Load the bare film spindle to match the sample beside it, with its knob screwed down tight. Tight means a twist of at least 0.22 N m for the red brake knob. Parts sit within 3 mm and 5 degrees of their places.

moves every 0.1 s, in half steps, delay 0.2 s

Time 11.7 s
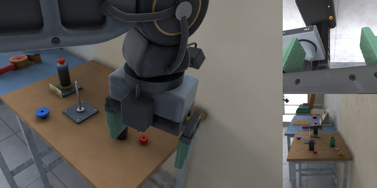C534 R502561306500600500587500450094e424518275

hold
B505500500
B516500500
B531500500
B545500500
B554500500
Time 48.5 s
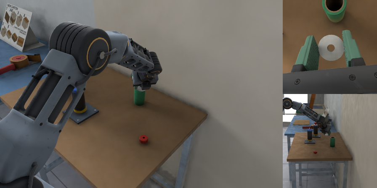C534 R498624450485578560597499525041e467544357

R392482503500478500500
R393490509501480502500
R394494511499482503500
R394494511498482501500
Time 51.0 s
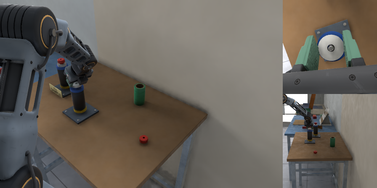C534 R430625452460579547576500565041e442538359

hold
hold
R500502500500500500515
R500502500500500500513
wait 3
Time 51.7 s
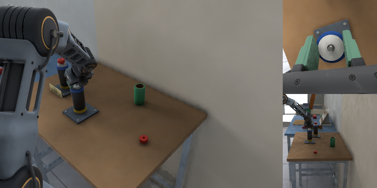C534 R430626452460579547576500564041e442538359

hold
R504492495
R512478488
R528468473497498499500
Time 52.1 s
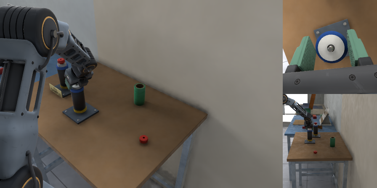C534 R430626452460579547576500564054e442538359

R549468458495496496500
R569482448490494492500
R581506444486490488500
R584528446483488484500
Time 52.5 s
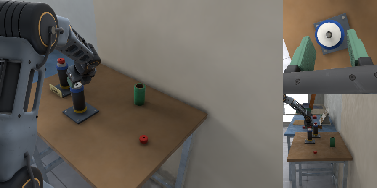C534 R437620445461580545575500566054e445533353

R588540449483488484500
R588542449483488484500
R588540449482488483500
R586540450482488483500
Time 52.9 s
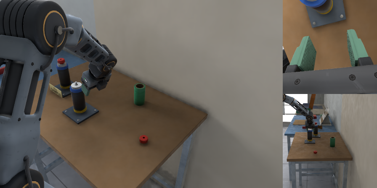C534 R453625436466588534570500571054e449533352

R588540449484488482500
R588542449484488482500
R585542448486488481500
R585544451486488481500
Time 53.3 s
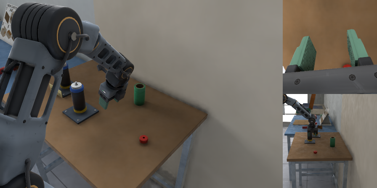C534 R474634424476595520563500578054e458536352

R585548451486488481500
R583552452486488481500
R578554455488488479500
R565550465489490481500
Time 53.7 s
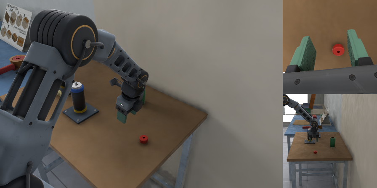C534 R489642414486599510557500582054e463539353

R549544473491492485500
R530530484494494490500
R515514493
hold
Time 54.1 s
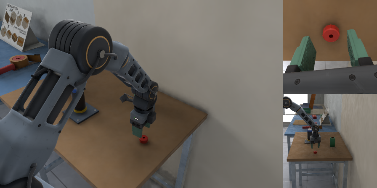C534 R504653406499600500550500587054e470545356

hold
hold
R500512500
R499524498
R499536498
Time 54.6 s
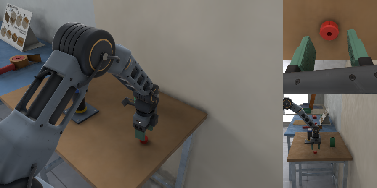C534 R505654406500600500549500587054e470546356

R500540500
R500534500
R500522500
R500510500
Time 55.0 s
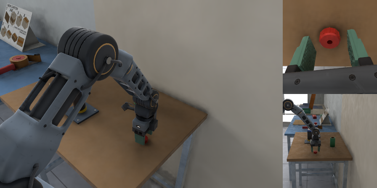C534 R505661406500600500549500587054e471549358

R500504500
hold
hold
R500500500500500500460
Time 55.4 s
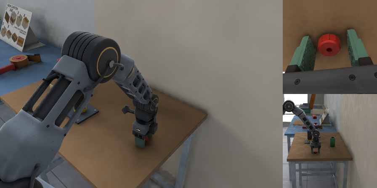C534 R505664406500600500549500587054e472551359

R500500500500500500460
R500500500500500500460
hold
R500500500500500500460
R500500500500500500464
hold
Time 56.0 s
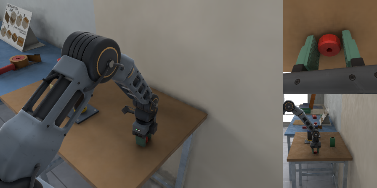C534 R505664406500600500549500587033e472551359

hold
R500496500
R500480500
R497458502500496500500
R476438515500482500500
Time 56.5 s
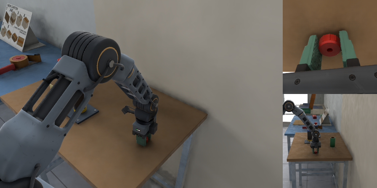C534 R505663406500600500549500587032e472550359

R452426529500464500500
R432430542500448500500
R420440549500440500500
R415448552500438500500
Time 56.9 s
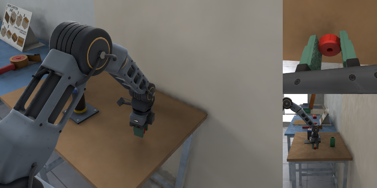C534 R498650410500600500533500594032e464542356

R413450553501438502500
R416452551499436503500
R417452553498436501500
R417450553500438500500
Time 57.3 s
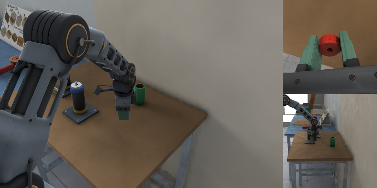C534 R482640419500600500494500600032e456539357

R417448553501438502500
R416450551501436502500
R413456553500436500500
R409462555500436500500
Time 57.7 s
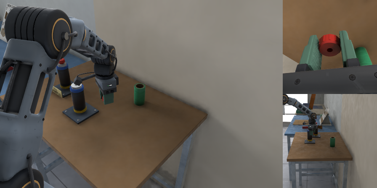C534 R462628431500600500444500583032e446538359

R410466557500436500500
R414474555501438502500
R421482551501442502500
R440496539500450500500
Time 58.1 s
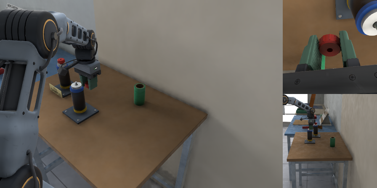C534 R443620443501600500413501549032e438543364

R461506524500462500500
R481508511501480502500
hold
hold
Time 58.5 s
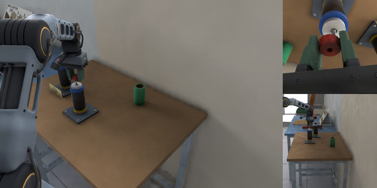C534 R432620450500600500402500518032e434548368

R502500499500500500500
hold
R502502499
R501506497
R499510498
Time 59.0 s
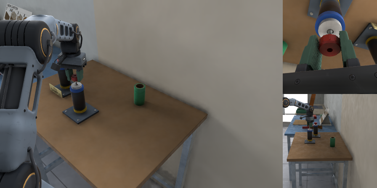C534 R432620450500600500401500517032e434548368

R499510498
R500510500
R500512500
R500514500
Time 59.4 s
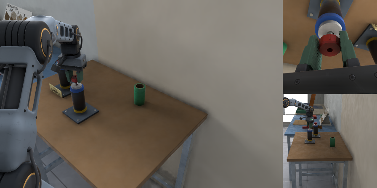C534 R431622450500600500401500517032e434548368

R500514500
R500508500
hold
hold
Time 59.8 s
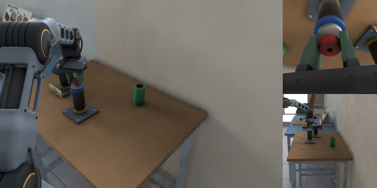C534 R431624450500600500401500517032e434549369

R502504499500546500500
R502504499500594500500
R502504499500614500500
R500504500500616500500
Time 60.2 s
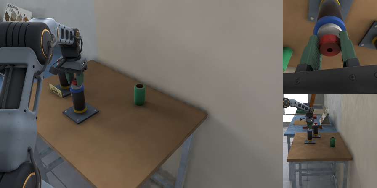C534 R431624450500600500407500538032e434549369

R500504500500616500500
R500504500500616500500
R502504499500616500500
R502504499500618500500
